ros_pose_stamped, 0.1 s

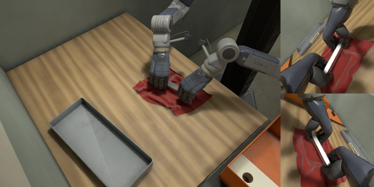R 527 -24 836, 0 0 -100, 65 76 0, 10, tips 20 37 122, 19 65 125, 4 59 122, -13 60 122, -28 62 110. L 493 85 837, 0 0 -100, -97 24 0, 10, tips 19 -36 122, 20 -65 125, 4 -58 123, -13 -60 122, -28 -62 110. Base. Camera 927 405 1574, -32 -49 -81, -80 60 -5
right_pose: {position: {x: 0.5265, y: -0.0238, z: 0.8355}, orientation: {x: -0.347, y: -0.938, z: 0.001, w: 0.002}}
right_gripper: {position: 0.0102}
right_thumb: {thumb_x: 0.0196, thumb_y: 0.0367, thumb_z: 0.1220}
right_index: {index_x: 0.0194, index_y: 0.0652, index_z: 0.1247}
right_middle: {middle_x: 0.0039, middle_y: 0.0586, middle_z: 0.1224}
right_ring: {ring_x: -0.0127, ring_y: 0.0599, ring_z: 0.1216}
right_little: {little_x: -0.0280, little_y: 0.0620, little_z: 0.1096}
left_pose: {position: {x: 0.4928, y: 0.0847, z: 0.8366}, orientation: {x: -0.617, y: 0.787, z: 0.003, w: 0.000}}
left_gripper: {position: 0.0103}
left_thumb: {thumb_x: 0.0195, thumb_y: -0.0362, thumb_z: 0.1218}
left_index: {index_x: 0.0197, index_y: -0.0650, index_z: 0.1247}
left_middle: {middle_x: 0.0041, middle_y: -0.0582, middle_z: 0.1229}
left_ring: {ring_x: -0.0125, ring_y: -0.0600, ring_z: 0.1215}
left_little: {little_x: -0.0278, little_y: -0.0619, little_z: 0.1096}
base: {forward: 0.0000, left: 0.0000, turn_left: 0.000}

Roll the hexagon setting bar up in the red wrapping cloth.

right_pose: {position: {x: 0.5263, y: -0.0234, z: 0.8368}, orientation: {x: -0.343, y: -0.939, z: 0.001, w: 0.002}}
right_gripper: {position: 0.0000}
right_thumb: {thumb_x: 0.0186, thumb_y: 0.0612, thumb_z: 0.1110}
right_index: {index_x: 0.0201, index_y: 0.0454, index_z: 0.1188}
right_middle: {middle_x: 0.0039, middle_y: 0.0558, middle_z: 0.1215}
right_ring: {ring_x: -0.0127, ring_y: 0.0582, ring_z: 0.1216}
right_little: {little_x: -0.0279, little_y: 0.0612, little_z: 0.1096}
left_pose: {position: {x: 0.4928, y: 0.0841, z: 0.8381}, orientation: {x: -0.614, y: 0.789, z: 0.002, w: 0.001}}
left_gripper: {position: 0.0000}
left_thumb: {thumb_x: 0.0185, thumb_y: -0.0592, thumb_z: 0.1116}
left_index: {index_x: 0.0199, index_y: -0.0465, index_z: 0.1190}
left_middle: {middle_x: 0.0042, middle_y: -0.0565, middle_z: 0.1222}
left_ring: {ring_x: -0.0125, ring_y: -0.0587, ring_z: 0.1215}
left_little: {little_x: -0.0278, little_y: -0.0608, little_z: 0.1096}
